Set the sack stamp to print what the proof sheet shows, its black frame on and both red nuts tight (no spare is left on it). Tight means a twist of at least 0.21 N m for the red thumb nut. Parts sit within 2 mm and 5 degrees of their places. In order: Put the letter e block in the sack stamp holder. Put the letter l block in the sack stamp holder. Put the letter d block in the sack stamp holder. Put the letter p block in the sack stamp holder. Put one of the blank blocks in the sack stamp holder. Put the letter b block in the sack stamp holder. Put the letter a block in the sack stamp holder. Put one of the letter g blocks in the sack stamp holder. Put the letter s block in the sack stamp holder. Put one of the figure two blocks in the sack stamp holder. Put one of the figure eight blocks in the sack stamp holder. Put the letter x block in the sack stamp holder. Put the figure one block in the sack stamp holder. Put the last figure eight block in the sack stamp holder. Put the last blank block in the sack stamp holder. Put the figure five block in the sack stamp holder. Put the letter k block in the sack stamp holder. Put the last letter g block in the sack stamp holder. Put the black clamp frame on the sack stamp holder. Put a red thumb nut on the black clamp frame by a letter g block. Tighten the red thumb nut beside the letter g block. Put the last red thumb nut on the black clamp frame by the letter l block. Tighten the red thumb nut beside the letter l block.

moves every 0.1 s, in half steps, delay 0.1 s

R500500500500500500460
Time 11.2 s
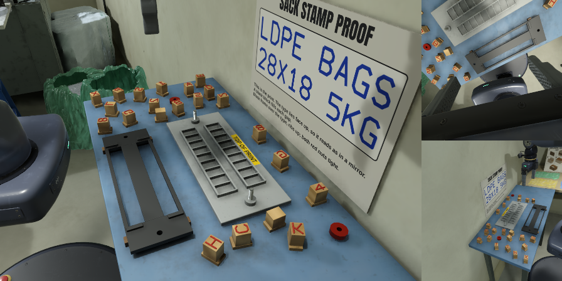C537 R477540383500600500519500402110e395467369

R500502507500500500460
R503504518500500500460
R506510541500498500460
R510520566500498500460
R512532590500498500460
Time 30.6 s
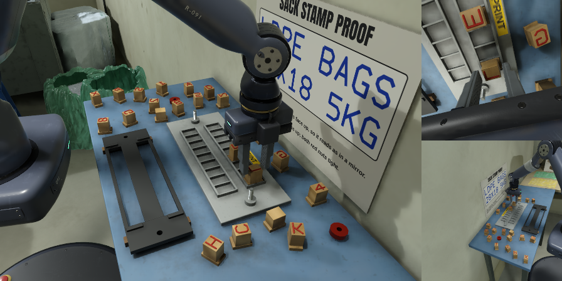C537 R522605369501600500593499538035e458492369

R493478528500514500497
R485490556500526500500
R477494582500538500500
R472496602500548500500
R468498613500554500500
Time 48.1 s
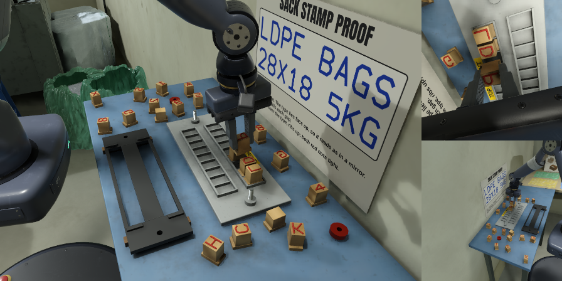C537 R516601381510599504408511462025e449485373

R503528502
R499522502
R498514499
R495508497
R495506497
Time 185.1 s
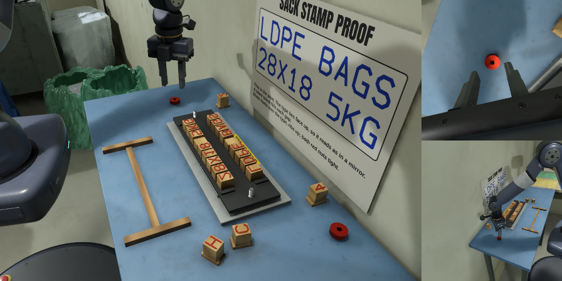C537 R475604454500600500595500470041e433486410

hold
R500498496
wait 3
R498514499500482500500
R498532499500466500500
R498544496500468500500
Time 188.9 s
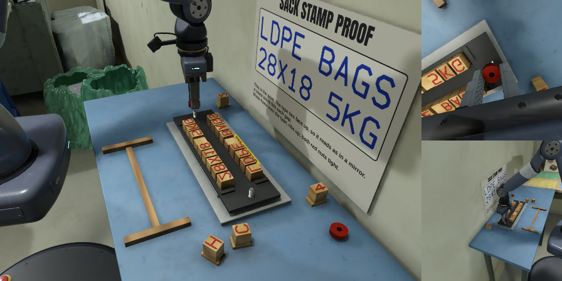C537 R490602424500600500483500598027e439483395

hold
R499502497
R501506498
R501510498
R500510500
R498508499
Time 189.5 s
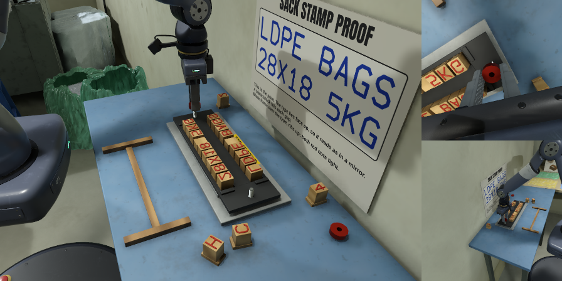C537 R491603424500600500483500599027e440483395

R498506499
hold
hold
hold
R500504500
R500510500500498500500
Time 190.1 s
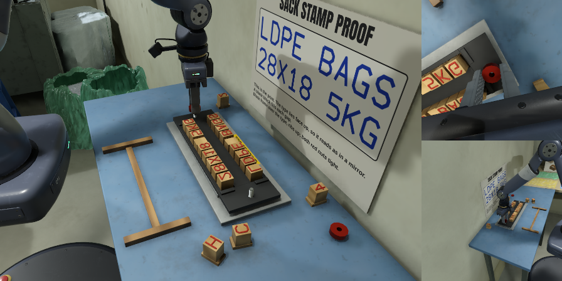C537 R491605424500600500483500599027e441484396

R498512499
R498508499
R500504500
R498504499501508498500
R498504499501550498500
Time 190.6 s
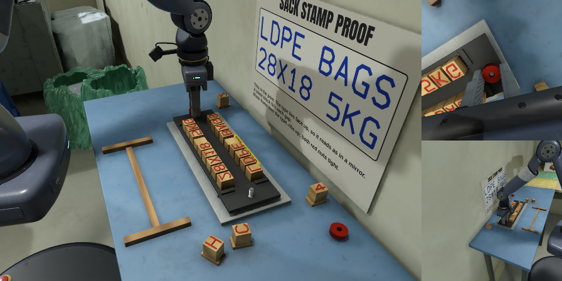C537 R491607424500600499482501598027e442485397

R498504499500592500500
R498504499502612501500
R498504499502616501500
R498502499500616500500
R499502497500616500500
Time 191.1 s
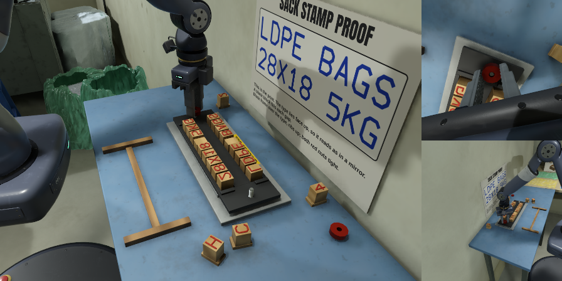C537 R491607424500600500557500582027e442485396

R498502496502618501500
R497502498502618501500
R497502498500618500500
R497502498500616500500
R497502498500620500500
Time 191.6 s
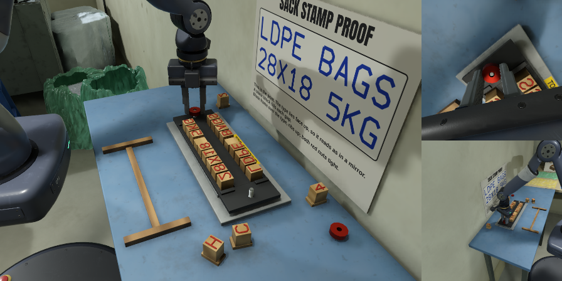C537 R491607424500600500599500488027e442485396

R497502498500618500500
R497502498500616500500
R497502498502620501500
R497502498502616501500
R497502498500618500500
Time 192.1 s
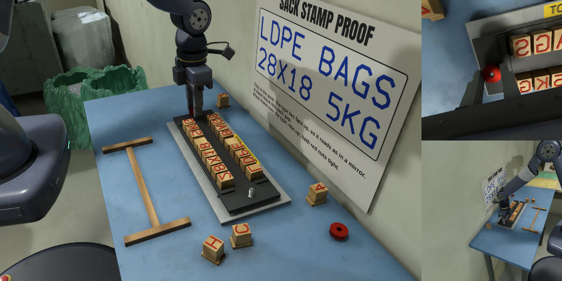C537 R491607425501600500535500406027e442485396

R497502498500618500500
R497504498502618501500
R497504498502620501500
R497504498500618500500
R497504498500618500500
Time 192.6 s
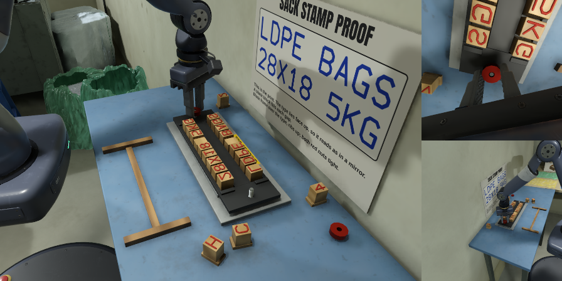C537 R491608425500600500433500426027e442485397

R498504499502618501500
R498504499502616501500
R498502499500616500500
R498502499500618500500
R498502499500610500500
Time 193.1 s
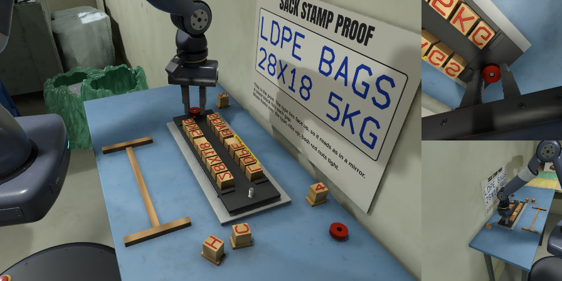C537 R491608425500600500403500525027e442485397

R498502499500570500500
R498502499500528500500
hold
hold
R498498499
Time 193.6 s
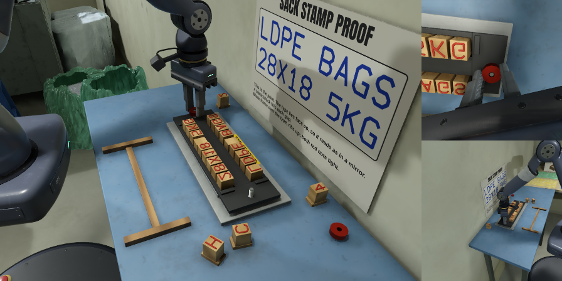C537 R491608424500600500429500571027e442485397

hold
hold
hold
R498498499500500500515
R498498499500500500509
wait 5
R501500498
R501500498500496500500
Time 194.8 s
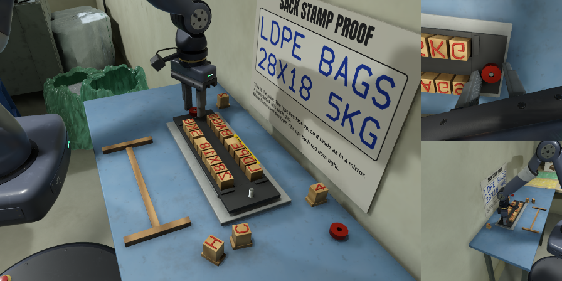C537 R490607425500600500429500571036e442485397

R499500497500460500500
R497500498500414500500
R497500498500388500500
R498500499500382500500
R498498499500382500500
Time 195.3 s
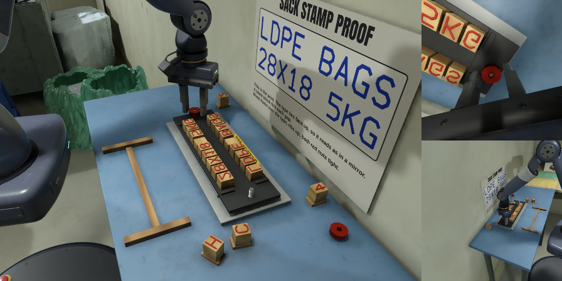C537 R490608425500600499403500524036e442485397

R498498499500384500500
R501498498502382501500
R501500498500380500500
R500500500500380500500
R498498499500384500500
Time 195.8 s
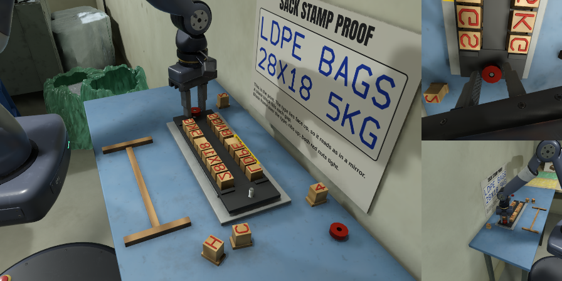C537 R491608425500600500435500424036e442485397

R498498499500382500500
R499498497500382500500
R498498499500382500500
R498498499500384500500
R498498499500382500500
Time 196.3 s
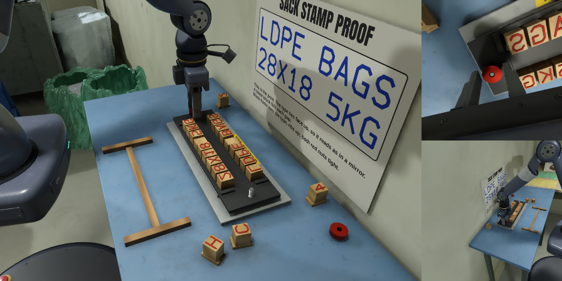C537 R490608425500600500539500408036e442485397

R499500497500382500500
R499500497500384500500
R499500497500382500500
R499498497498382499500
R499498497498382499500
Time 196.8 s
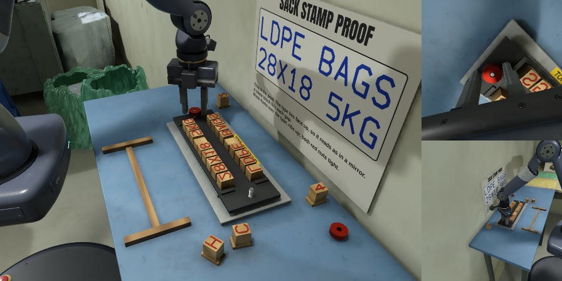C537 R490608425500600500600500493036e442485397

R500500500500384500500
R500500500500382500500
R498498499500380500500
R498498499500382500500
R498498499500382500500
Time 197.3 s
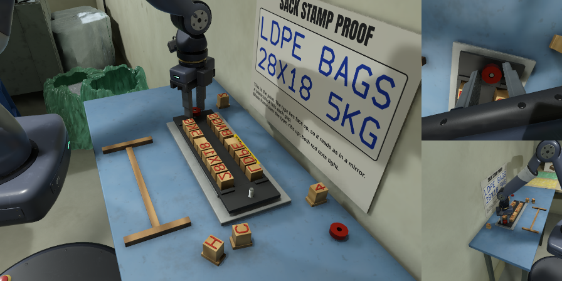C537 R490608425500600500551500586036e442485397

R498500499500386500479
R498500499500420500500
R498498499500468500500
R500498500
R500498500502504501500
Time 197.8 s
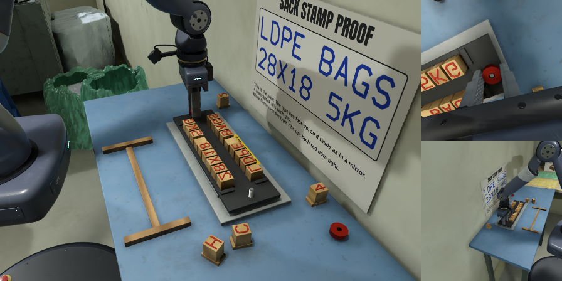C537 R490608424500600499474501596027e442485397

R500498500502540501500
R500498500501588498500
R500498500501612498500
R500498500500616500500
R500498500500620500500
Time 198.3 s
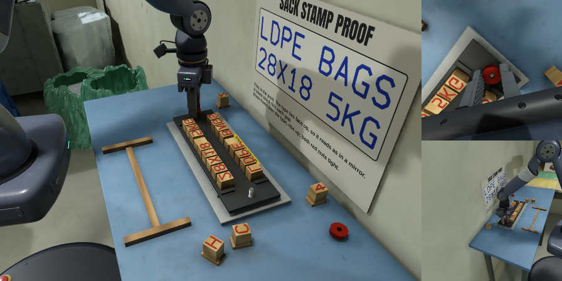C537 R490608425500600500526500597027e442485397

R500498500501618498500
R499498497501616498500
R499498497500618500500
R499498497500620500500
R498498496500620500500
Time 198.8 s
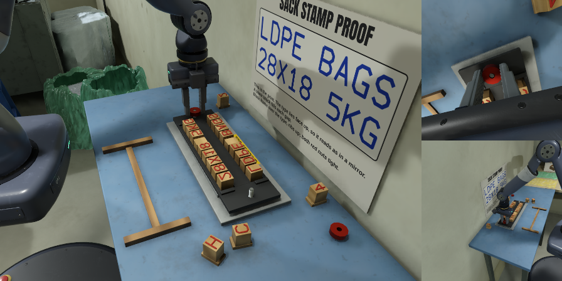C537 R490608425500600500598500520027e443485397

R498498496500618500500
R497498498500618500500
R497498498500620500500
R495498497500618500500
R495498497500618500500
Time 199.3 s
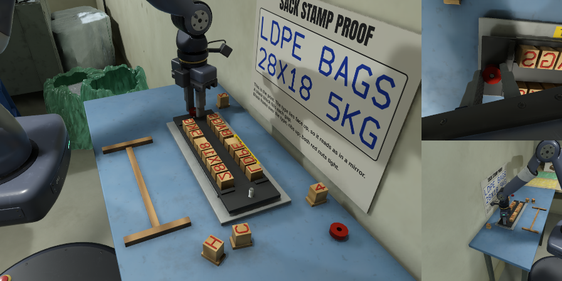C537 R491608425500600500561500421027e443485397

R495498497500620500500
R495498497500616500500
R496498500502616501500
R496498500502616501500
R496498500500620500500
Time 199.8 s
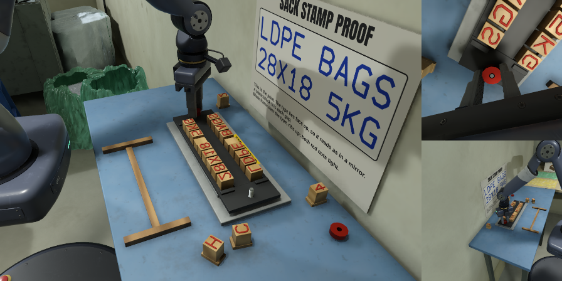C537 R491608424500600500457500410027e443485397

R496498500500620500500
R496498500502616501500
R496498500503616499500
R497498501501616498500
R497498501500620500500
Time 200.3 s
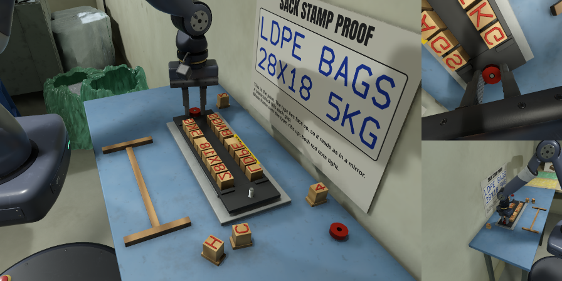C537 R491608424500600500400500498027e443485397

R497498501500616500500
R497498501500580500500
R499498502500530500500
hold
hold
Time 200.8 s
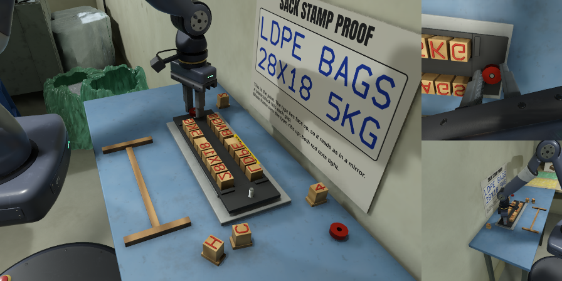C537 R490608424500600499429500571027e443485397

R498498499500500500500
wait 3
R498498499500500500515
R498498499500500500508
hold
hold
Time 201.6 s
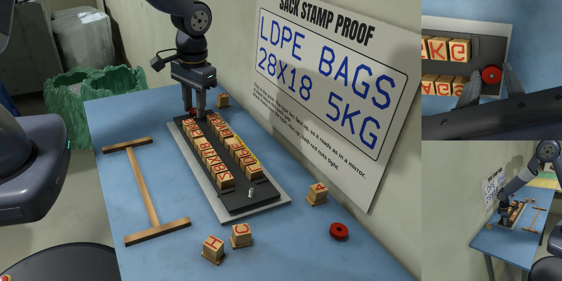C537 R490608424500600500430500571035e443485397

hold
R500500500501468498500
R500498500501420498500
R498498499500390500500
R498498499500382500500
R500500500500384500500
